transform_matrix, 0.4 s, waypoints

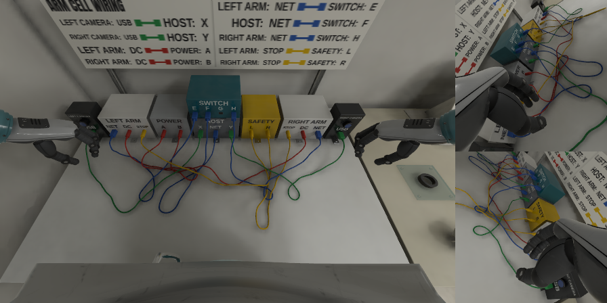R 372 -357 172, 0 0 -100, 65 76 0, 28, tips 15 25 124, 24 68 125, 6 69 125. L 372 363 172, 0 0 -100, -64 77 0, 28, tips 16 -25 124, 24 -68 125, 7 -68 125. Base. Head 0 55. Camera 125 0 548, 57 0 -82, 0 -100 0
right matrix: -0.760 0.650 0.000 0.372 0.650 0.760 -0.001 -0.357 -0.001 0.000 -1.000 0.172; gripper: 0.028; thumb: 0.015 0.025 0.124; index: 0.024 0.068 0.125; middle: 0.006 0.069 0.125
left matrix: -0.771 -0.637 0.002 0.372 -0.637 0.771 -0.004 0.363 0.001 -0.004 -1.000 0.172; gripper: 0.028; thumb: 0.016 -0.025 0.124; index: 0.024 -0.068 0.125; middle: 0.007 -0.068 0.125
base: 0.000 0.000 0.000
head: 0.001 0.965

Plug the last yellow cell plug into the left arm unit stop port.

done
